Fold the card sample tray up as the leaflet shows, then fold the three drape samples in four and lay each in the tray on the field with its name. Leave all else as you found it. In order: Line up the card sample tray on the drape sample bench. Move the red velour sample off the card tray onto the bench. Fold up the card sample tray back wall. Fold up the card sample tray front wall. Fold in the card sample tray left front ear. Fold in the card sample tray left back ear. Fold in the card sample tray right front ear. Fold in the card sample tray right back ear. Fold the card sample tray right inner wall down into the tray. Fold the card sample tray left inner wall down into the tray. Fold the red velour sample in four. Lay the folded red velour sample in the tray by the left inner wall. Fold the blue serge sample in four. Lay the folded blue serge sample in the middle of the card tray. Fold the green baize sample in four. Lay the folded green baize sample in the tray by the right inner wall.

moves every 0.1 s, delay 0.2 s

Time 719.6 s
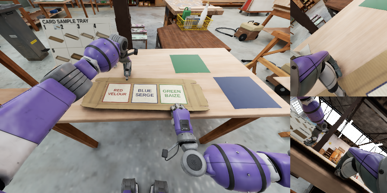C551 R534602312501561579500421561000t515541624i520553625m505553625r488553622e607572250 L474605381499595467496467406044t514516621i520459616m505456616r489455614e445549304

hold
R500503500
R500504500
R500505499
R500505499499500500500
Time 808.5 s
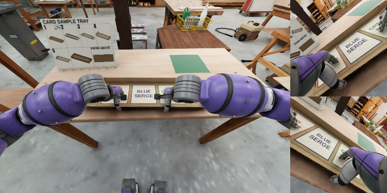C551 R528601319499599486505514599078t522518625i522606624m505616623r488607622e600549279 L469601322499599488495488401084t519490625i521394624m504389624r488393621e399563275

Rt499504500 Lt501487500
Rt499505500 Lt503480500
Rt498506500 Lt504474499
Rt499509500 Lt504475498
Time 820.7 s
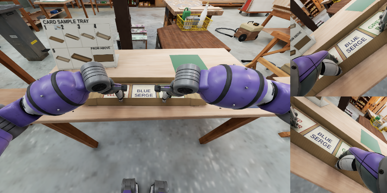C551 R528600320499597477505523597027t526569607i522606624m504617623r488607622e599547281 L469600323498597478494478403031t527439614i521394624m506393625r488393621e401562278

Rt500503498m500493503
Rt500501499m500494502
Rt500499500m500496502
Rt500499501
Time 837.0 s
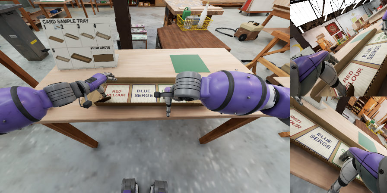C551 R528600318500599485506515599096t515489623i521604625m504606625r488605622e600548279 L454594342519591538460542419096t515514621i521396625m504395626r488395621e380546255

L502501499
Rm501512498 L504501497
L504501497
hold
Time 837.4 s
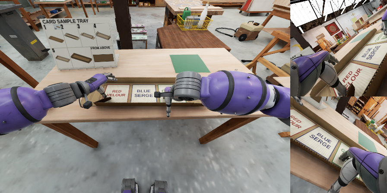C551 R528600318500599485506515599096t515489623i521604625m504606625r488605622e600548279 L454594341519591538460542419096t515514621i521396625m504395626r488395621e380546255

hold
hold
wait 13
L493501509
L485501516
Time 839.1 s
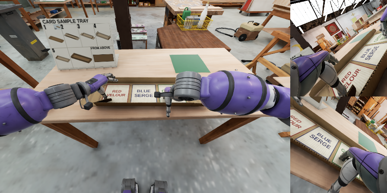C551 R528601318500599485506515599096t515489623i521604625m504606625r488605622e600548279 L455594341519591538460543419096t515514621i521396625m504395626r488395621e380546255

Rm501512499 L479501518t500498502
L478501513t500497502
L476501508
L475501504
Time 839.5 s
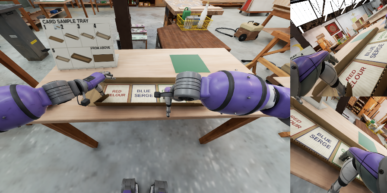C551 R528600318500599485506515599096t515489623i521604625m504606625r488605622e600548279 L449594346519591538460542419096t515512623i521396625m504395626r488395621e379544255

L475501500
Rm501512498 L477502497
R501510500 L486502497
hold
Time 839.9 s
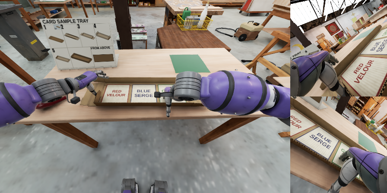C551 R528600318500599485506515599096t515489623i521604625m504606626r488605622e600548279 L439594346519590538460543419096t515511623i521396625m504395626r488395621e377539251

L500501501
hold
L500500502
L499495502499504501500
L498489503499507501500
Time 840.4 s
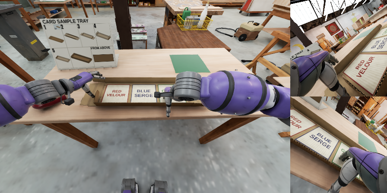C551 R528600318500599485506515599096t515489623i521604625m504606625r488605622e600548279 L436594346519590538460543419096t515511623i521396625m504395626r488395621e377539250

L498484504500508500500
Rm501512498 L498487510500508499500e501488507
L498491520500507500500
L499494527500507500500
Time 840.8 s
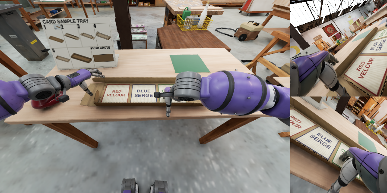C551 R528601318500599485506515599096t515489623i521604625m504606625r488605622e600548279 L436590346522591536453542422096t515511623i521396625m504395626r488395621e377534251

L499497529499507500500
L498493537500509500500
L499492544500510500500
L501494546501511500500
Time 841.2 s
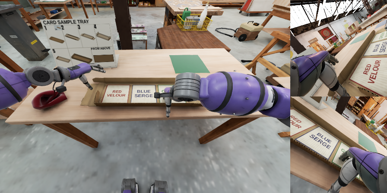C551 R528602319500599485506515599096t515489623i521604625m504606625r488605622e600549279 L435588355525591534446542427096t515511623i521396625m504395626r488395621e379536258

L502497547501512500500
L504501546500512500500
L505505542500510500500
L503513526
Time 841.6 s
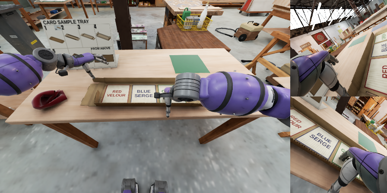C551 R528602319500599485506515599096t515489623i521604625m504607625r488605622e600549279 L436585373530591530435542437096t515511623i521396625m504395626r488395621e389544274

L500521510500501501500
L498525502
Rm500512498 L500522501
L500513502
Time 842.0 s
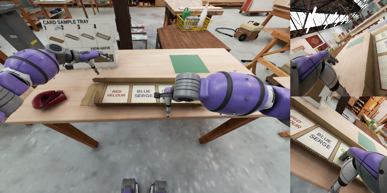C551 R528602319500599486506514599096t515489623i521604625m504606625r488605622e600549279 L437589384533591526430542443096t515511623i521396625m504395626r488395621e403548287

L500506502
hold
hold
hold
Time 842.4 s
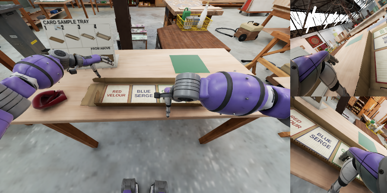C551 R528602319500599485505515599096t515489623i521604625m504607625r488605622e600549279 L437595384533591527430542443096t515511623i521396625m504395626r488395621e404551288

Le499505499
Le501509499
Rm501512499 L500501501e504512499
Le506511499
Le507512500
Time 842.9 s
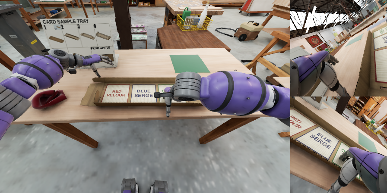C551 R528601318500599485505515599096t515489623i521604625m504607625r488605622e600548279 L437594383533591527430542443096t515511623i521396625m504395626r488395621e404552287

Le508512500
L499502500e505513498
L495502493500495500500e493516485
L490502485500490500500e478515471
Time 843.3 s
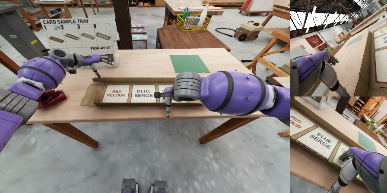C551 R528601319500599485505515599096t515489623i521604625m504607625r488605622e600548279 L437594383533591527430542443096t515511623i521396625m504395626r488395621e407557287

L489501479500488500500e469510462
L494503475500488500500
L500502475500487500500
L505501476499487500500
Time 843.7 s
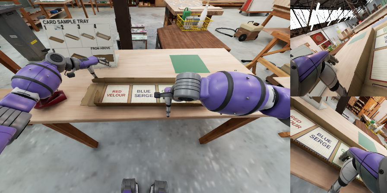C551 R528601319500599486506514599096t515489623i521604625m504607625r488605622e600548279 L434594377529591531438542434096t515511623i521396625m504395626r488395621e397563273

L513502480499487499500t501500500
L519502483500487499500
L524502488500489499500
L526501493500491499500
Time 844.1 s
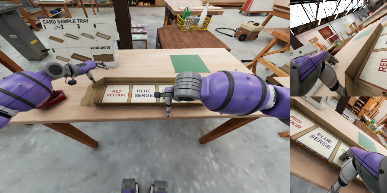C551 R528601319500599485506515599096t515489623i521604625m504607625r488605622e600548279 L436594367522591536451542423096t515510623i521396625m504395626r488395621e388559262

L525500500
Rm501511498 L526500505500498500500
L524500510
L522501513
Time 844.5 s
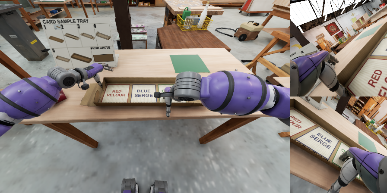C551 R528601319500599485506515599096t515489623i521604625m504607625r488605622e600548279 L446594364519591538460542419096t515511623i521396625m504395626r488395621e391564263

L518501517
L516501519
L510501513t501499500
L504501506t501498500
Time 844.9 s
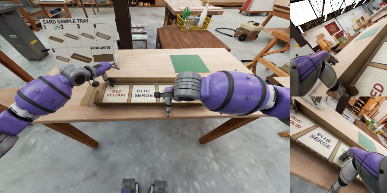C551 R528601318500599485506515599096t515489623i521604625m504607625r488605622e600548279 L454594368519591538460542419096t515511623i521396625m504395626r488395621e396568268

Lt501497500
Lt501496501
Rm501511499
hold
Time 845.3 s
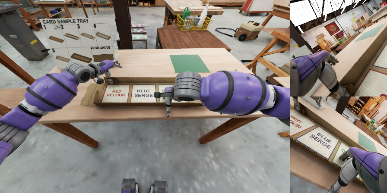C551 R528601319500599485506515599096t515489623i521604625m504607625r488605622e600548279 L457594371519591538460542419096t516509623i521396625m504395626r488395621e399569271

Rm501510499 Lt500498500
hold
Lt499499500
hold
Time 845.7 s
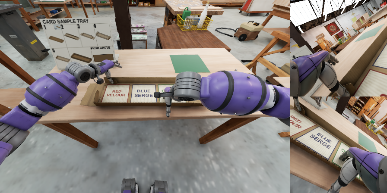C551 R528601319500599485506515599096t515489623i521604625m504607625r488605622e600548279 L456594371519591538460542419096t516507624i521396625m504395626r488395621e399569270

hold
Rm500510500
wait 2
Rm501510499 Lt499502500
Lt499503500
Lt499503500
hold
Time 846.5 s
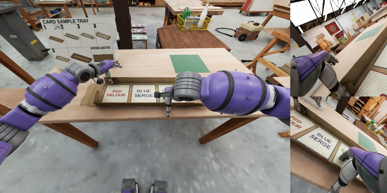C551 R528600319500599486505514599096t515489623i521604625m504606626r488605622e600548279 L456594371519591538460542419096t515508624i521396625m504395626r488395621e399569270

hold
Rm501510498
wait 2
L490500490t500495501i500506501m500505500r500506500
L479498480t500489501i500512501m500511500r500512500
